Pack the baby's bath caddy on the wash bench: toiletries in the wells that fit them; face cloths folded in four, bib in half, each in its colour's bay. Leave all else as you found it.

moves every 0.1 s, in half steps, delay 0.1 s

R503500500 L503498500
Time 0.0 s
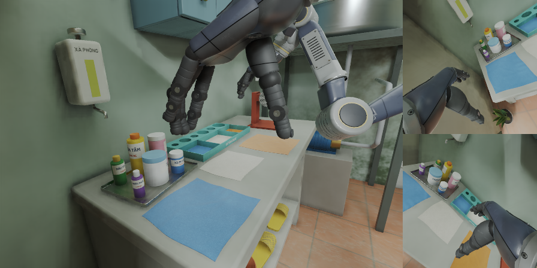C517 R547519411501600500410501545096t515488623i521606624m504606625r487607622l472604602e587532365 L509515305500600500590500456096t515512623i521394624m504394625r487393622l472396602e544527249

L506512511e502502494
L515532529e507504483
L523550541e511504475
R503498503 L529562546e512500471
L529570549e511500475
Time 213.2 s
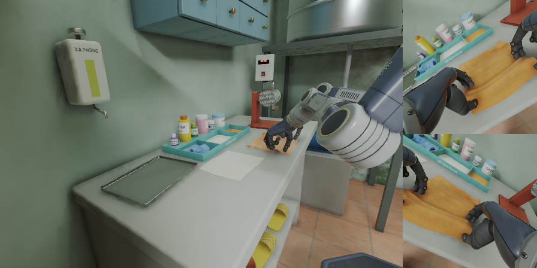C517 R602575467488599488420498559042t515518624i523576625m506574624r490540565l479539559e661540391 L576575433509598515577502436039t516480624i524426625m506426624r490459565l479461559e569531332

R498488499i500498500r500500501 L500488500
R490478505t500508500i500499500m500500501e513510527 L491478511t500499501i500501500m500495501
R482472511t502522497i499494499m500490498r500500498l500501498e516514543 L483474517t501484499i500505499m500506499r500500499l500499499
R474482520t503535491i499487497m500483495r500500497l501500497e490508539 L473484522t502470494i499512497m500515497r500500497l501499498
R466494526t500500501i500499500m501499499r500500501l501500501e456496526 L464494529t500499500i500499500m501504500r500500501l500500501
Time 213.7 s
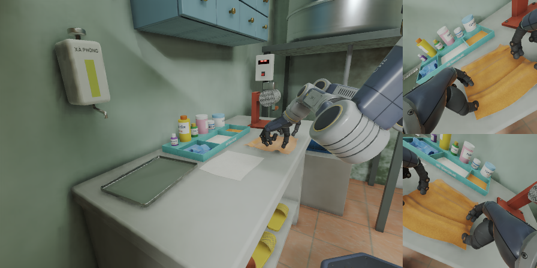C517 R598570469489599487419499559019t516535621i523568624m506570623r490540564l479539558e662542398 L572571436510599514577502436027t516471623i523432624m506426624r490459564l479461558e566528336

R461496529t499486503i501505501m501504502r500500502l500500502 L461500532t499509502m501501501
R461498529l500500502 L464500529r500500502
R470500522m500501501 L473500522
L489498509
R500498500
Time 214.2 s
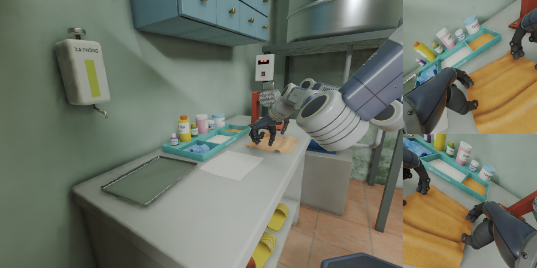C517 R589570476489599487419499559037t515521624i524573625m506574625r490540566l479539560e648539401 L564571443510599514577501436037t515479625i524427625m507427625r490459566l478461560e563525341

hold
L501500498
R501504498 L500504500
R501512498 L501510498
R503516497 L505516497e500500497
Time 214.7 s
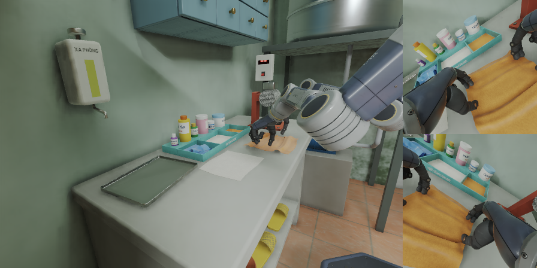C517 R589571476489599487419499559037t515521624i524573625m506573625r490540566l479539560e649539401 L564572443510598514577502436037t515479625i524427625m507427625r490459566l478461560e563525341

R503518497 L507516495
R503516497 L504514495
R503514497 L504512495
R501510498 L503508497
R501508498
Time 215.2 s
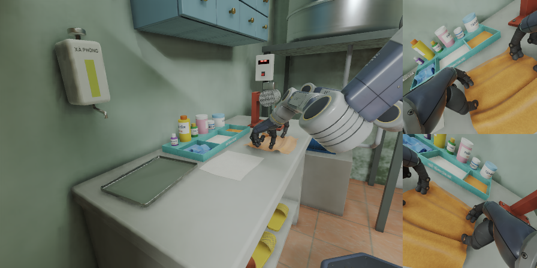C517 R590575475488599487420498559037t515521624i524573625m506573625r490540566l479539560e652540401 L565575442510598515577502436037t515479625i524427625m507427625r490459566l478461560e564526340

Lt500501500
Lm499500501
hold
R503508497t500504500i500496500m500496501 L504508498t500495500i500505500m500504501
R505506494 L508508494
R509506492499500502500i500496500 L511508491i500505500m500505500
R512506492t500503500i500496500m500496500 L511508491t500496500i500505500m500505500
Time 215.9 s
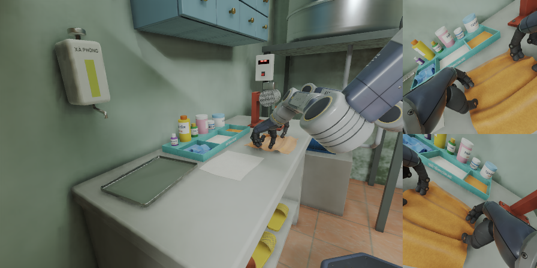C517 R590575475487598488420497559030t515524624i524569625m507569625r490540566l479539560e654541400 L565575442509598515577503436029t515475624i524432625m507429625r490459566l478461560e565526339

R514506491500500500500t500503500i500496500m500496500 L512508492500500500500t500496500i500505500m500505500
R512506492i500496500 L512508492t500497500i500505500m500505500
R511506494500500500500t500501501i500496500m500497501 L511508491t500497500i500505500m500505500
R508506494t499501501i500496500m500497501 L511508491500500500500t500498500i500505500m500504500
R508506494t500501501i500496500m500496501 L512506492t500498501i500505500m500504501
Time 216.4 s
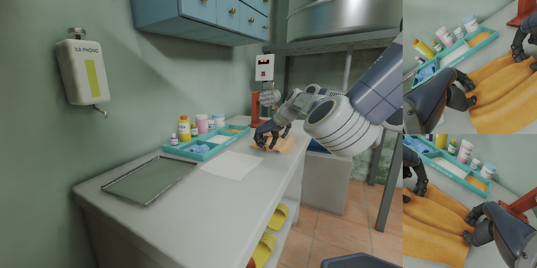C517 R592575473486598489420496559017t515531624i524563625m507564625r490540566l479539560e660542400 L567575440508598516576504436014t516467624i524440626m507436625r490459566l478461560e566528338

R508508494t500502500i500496500m500496500 L509506492t499499501i500505500m500504501
R507508495t500502500i500495500m500496500 Lt499498501i500506500m500504501
R505508497t500502501i500495500m500496501 L505508494t499496500i500506500m499505500
Ri500495500 Lt499495500i500506500m499505500
Rt499502501i500495500m500497501 Lt500495500i500506499m500505500
